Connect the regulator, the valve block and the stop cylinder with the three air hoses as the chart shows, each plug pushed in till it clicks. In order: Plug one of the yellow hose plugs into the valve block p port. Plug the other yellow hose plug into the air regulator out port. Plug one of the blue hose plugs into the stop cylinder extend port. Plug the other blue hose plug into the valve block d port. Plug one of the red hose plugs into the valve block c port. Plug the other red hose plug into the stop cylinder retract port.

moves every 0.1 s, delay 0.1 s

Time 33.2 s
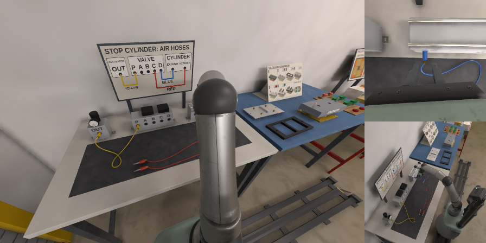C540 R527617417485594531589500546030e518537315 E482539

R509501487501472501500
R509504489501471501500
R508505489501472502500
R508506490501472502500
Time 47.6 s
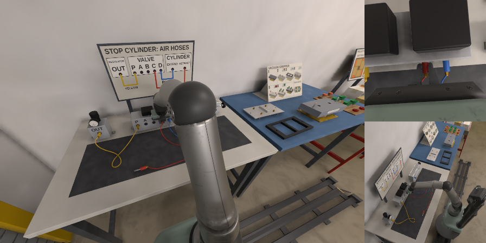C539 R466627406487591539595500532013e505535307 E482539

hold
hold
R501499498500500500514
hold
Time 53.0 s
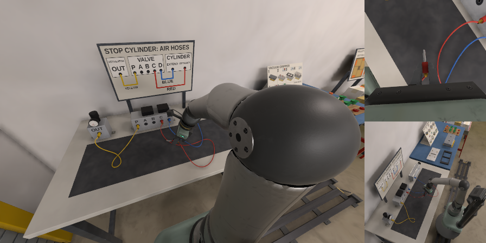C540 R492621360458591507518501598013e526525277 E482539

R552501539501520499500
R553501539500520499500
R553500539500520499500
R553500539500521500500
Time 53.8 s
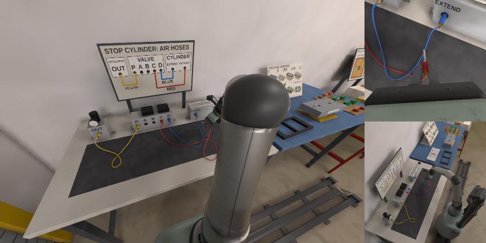C540 R539622395470591530571501570013e530529298 E482539

R552501538501520500500
R546501535501518500500
R538502532500515500500
R525505532500512499500
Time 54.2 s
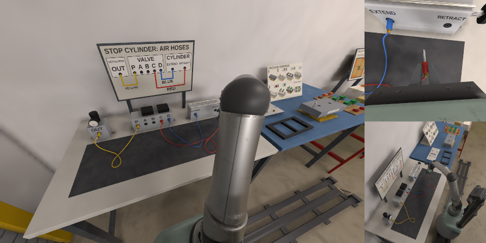C540 R560622411479591536588501548013e534535313 E482539

R514509532501510499500
R503510530501508500500e495515524
R497510525501507500500
R495507515
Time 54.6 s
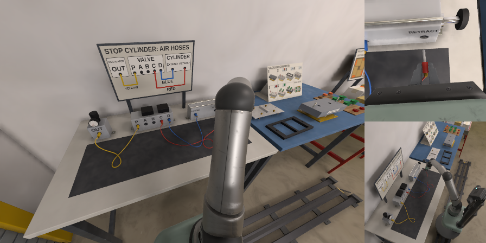C540 R565626424485591539594500535013e534543324 E482539

R498502505
R500499500500500500500
R500500500
R500500501
R498500505
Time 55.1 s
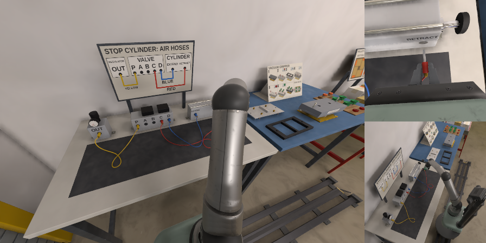C540 R565627427486591540595500532013e533545327 E482539

R496500510499500500500
R495500515
R495500517
R494500517502500500500
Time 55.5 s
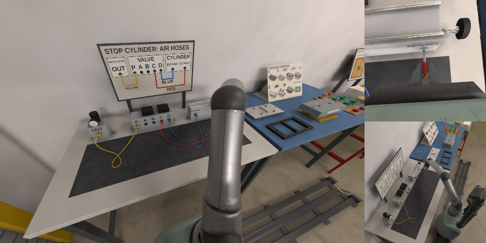C540 R563627431487591539595500532013e533547330 E482539

R494501517
R494501518502500501500
R494501517
R495501514
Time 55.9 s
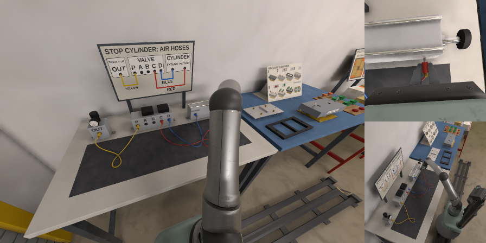C539 R561627437486591539594501533013e533551335 E482539

R498501507
R499501503501501499500
R500500499500501499500
R501500498
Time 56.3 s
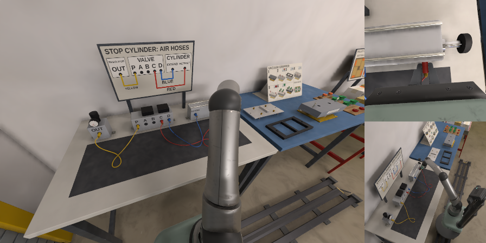C539 R561627438486591539595500532013e533551335 E482539

hold
hold
R501500498499499500514
hold
hold
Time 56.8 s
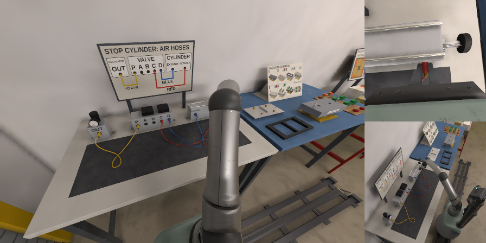C540 R561627437486591539595500532018e533551335 E482539

hold
R502490495500500500503
R505472486
R508458474499500499522
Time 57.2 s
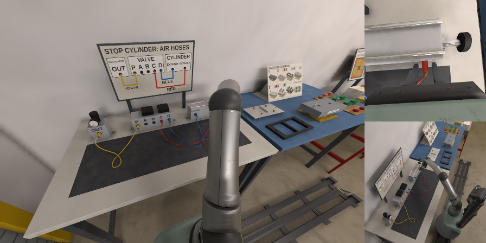C540 R561626436486591539595500533030e533550334 E482539

R511455465498500499500
R513457459497500499524
R515460456496500499500
R513466461496500499513
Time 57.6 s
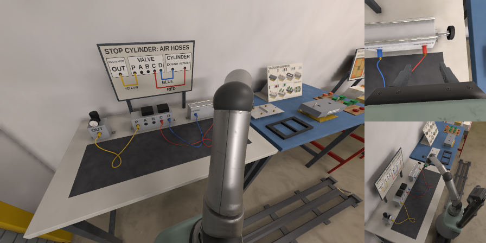C540 R566607422488592537595499533077e533540321 E482539

R511474469496500499500
R506484480497500500500
R503493491
hold
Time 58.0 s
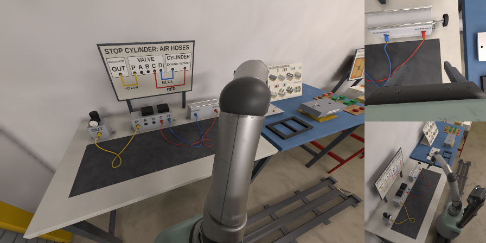C540 R571595409489594533595500533090e533534311 E482539

hold
hold
hold
hold
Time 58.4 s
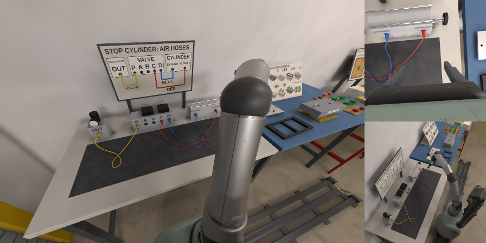C540 R571595408489594532595500533090e533534311 E482539

hold
hold
hold
hold
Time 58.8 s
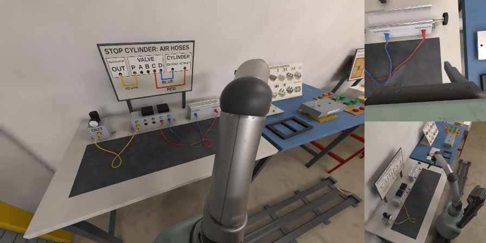C540 R571595408489594532595500533090e533534311 E482539

hold
hold
hold
hold
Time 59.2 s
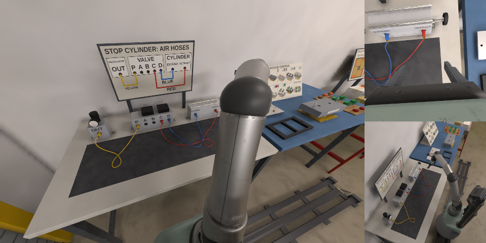C540 R571595408489594532595500533090e533534311 E482539

done
